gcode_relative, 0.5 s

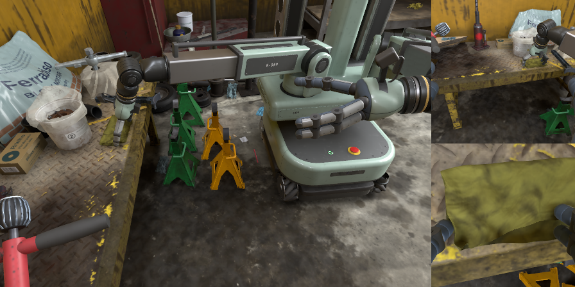R 212 -838 475, -14 -38 -91, -99 12 10, 101, tips 0 -59 146, 12 58 147, -12 60 147. L 540 -370 759, -27 -95 -18, -96 28 0, 126, tips 0 75 145, 12 -74 147, -12 -74 147. Camera 916 -546 1024, -73 3 -68, 8 100 -4

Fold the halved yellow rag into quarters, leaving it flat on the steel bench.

T1 G91 G1 X-2.0 Y0.0 Z-2.9 A-0.5 B-1.5 C0.3 S100.9
